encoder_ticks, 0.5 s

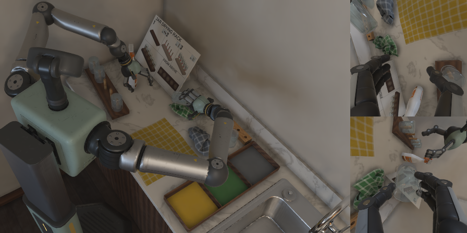R joints 81 70 -89 97 -27 43 50, 589 -211 1135, 22 90 -37, -10 40 91, 52, tips 0 -38 145, 23 21 146, 0 32 146, -23 24 147. L joints 115 33 -108 113 -54 8 135, 533 20 1129, 21 -38 -90, -72 56 -41, 81, tips 0 50 145, 23 -48 147, 0 -49 147, -23 -48 146. Torso joints 815. Base. Camera -400 -730 2320, 56 32 -76, 57 -82 8
2966,2845,1031,3152,1740,2534,2621,52,0,-38,145,23,21,146,0,32,146,-23,24,147,3358,2422,824,3339,1438,2140,3585,81,0,50,145,23,-48,147,0,-49,147,-23,-48,146,815,0,0,2048

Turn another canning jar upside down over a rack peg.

2765,2837,1098,3186,2032,2600,2709,37,0,-25,143,23,14,144,0,27,145,-23,15,145,3239,2557,852,3376,1645,2100,3435,81,0,50,145,23,-48,147,0,-48,147,-23,-48,146,815,0,0,2048
